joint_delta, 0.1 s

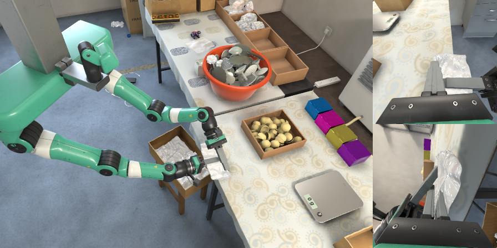R joints -26 52 32 -95 22 3, 602 191 756, 66 74 -13, -9 -10 -99, 2. L joints 9 48 65 -142 71 -43, 636 163 756, 68 -47 -56, -57 -82 0, 0. Torso joints 13. Base. Camera 739 -449 1768, -28 57 -77, 89 46 2

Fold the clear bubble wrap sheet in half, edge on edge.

R500499502490500509503 L502522543486558541500 B500500500
